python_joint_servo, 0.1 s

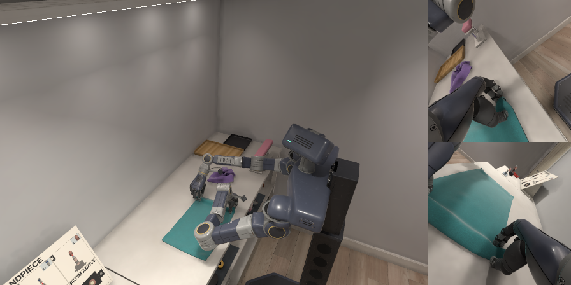R joints 23 66 -65 46 95 -76 -75, 595 -95 17, 1 7 -100, 4 100 7, 24, tips 15 19 124, 24 56 126, 6 59 125, -10 40 66, -21 39 59. L joints 15 66 -90 91 74 -58 -15, 384 -97 16, 0 6 -100, -2 100 6, 27, tips 15 -28 125, 23 -80 125, 6 -60 126, -10 -40 66, -21 -39 60. Torso joints 521. Base. Camera -35 1060 1179, 37 -78 -51, -90 -44 2
right.servo_j([0.396, 1.145, -1.136, 0.799, 1.659, -1.330, -1.314])
right.gripper.move(0.024)
right.move_thumb(0.015, 0.019, 0.124)
right.move_index(0.024, 0.056, 0.126)
right.move_middle(0.006, 0.059, 0.125)
right.move_ring(-0.010, 0.040, 0.066)
right.move_little(-0.021, 0.039, 0.059)
left.servo_j([0.259, 1.152, -1.567, 1.588, 1.295, -1.013, -0.262])
left.gripper.move(0.027)
left.move_thumb(0.015, -0.028, 0.125)
left.move_index(0.023, -0.080, 0.125)
left.move_middle(0.006, -0.060, 0.126)
left.move_ring(-0.010, -0.040, 0.066)
left.move_little(-0.021, -0.039, 0.060)
torso.move(0.521)
base.move(0.000, 0.000, 0.000)

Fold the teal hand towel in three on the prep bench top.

right.servo_j([0.394, 1.141, -1.136, 0.790, 1.659, -1.330, -1.322])
right.gripper.move(0.018)
right.move_index(0.023, 0.049, 0.125)
right.move_middle(0.006, 0.054, 0.126)
right.move_ring(-0.010, 0.040, 0.065)
right.move_little(-0.021, 0.039, 0.060)
left.servo_j([0.256, 1.152, -1.571, 1.581, 1.291, -1.016, -0.261])
left.gripper.move(0.010)
left.move_thumb(0.015, -0.032, 0.124)
left.move_index(0.024, -0.080, 0.125)
left.move_middle(0.006, -0.054, 0.125)
left.move_little(-0.021, -0.039, 0.059)
